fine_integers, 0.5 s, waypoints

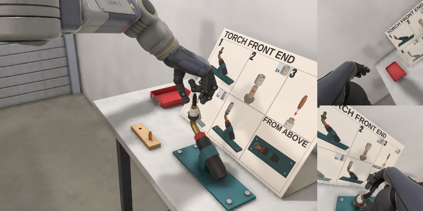R 589 -330 174, 8 -4 -100, 90 -43 9, 22, tips 15 28 124, 24 66 125, 6 66 126, -10 40 66, -21 39 60. L 520 31 359, 0 0 -100, -100 0 0, 96, tips 15 12 123, 21 -106 124, 4 -106 125, -13 -107 122, -28 -104 102. Base. Camera 206 -890 524, 40 78 -48, 89 -45 0
58897,-32986,17386,25926,16321,745,2247,1496,2825,12434,2367,6570,12510,605,6574,12582,-1009,4012,6599,-2150,3858,5953,51990,3137,35945,22214,-22214,-55,9600,1505,1200,12308,2110,-10566,12423,400,-10620,12530,-1254,-10689,12155,-2815,-10437,10222,0,0,0

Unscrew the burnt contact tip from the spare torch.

58999,-32957,17212,29400,8301,360,2204,1474,2892,12383,2364,6566,12512,603,6580,12579,-1013,4001,6592,-2124,3861,5965,51963,3107,35966,22214,-22216,-55,9600,1505,1200,12308,2110,-10566,12423,400,-10620,12530,-1254,-10689,12155,-2815,-10437,10222,-1,1,0
